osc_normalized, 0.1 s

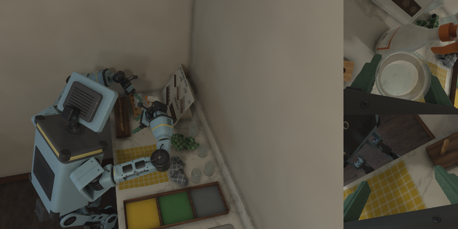R 421 -81 243, -52 47 -71, 70 71 -4, 98. L 606 130 199, 28 -66 -70, -38 -74 56, 57. Base. Camera -114 -1002 1396, 47 52 -71, 75 -66 1

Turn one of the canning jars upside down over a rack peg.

[0.008, 0.028, -0.008, 0.022, 0.060, -0.072, -0.73, -0.034, -0.008, 0.007, -0.054, 0.055, 0.066, 0.06, 0.000, 0.000, 0.000]
